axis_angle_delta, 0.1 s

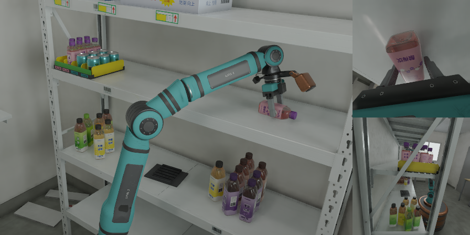R 475 -535 532, -10 -29 -95, 95 -30 -1, 65. Base. Camera -874 -625 1043, 85 33 -40, 38 -92 5

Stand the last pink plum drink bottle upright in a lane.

position: 0.0 0.0 0.0; rotation: 0.80 -0.60 -0.02 0.1; gripper: 6.4
base: 0.0 0.0 0.0
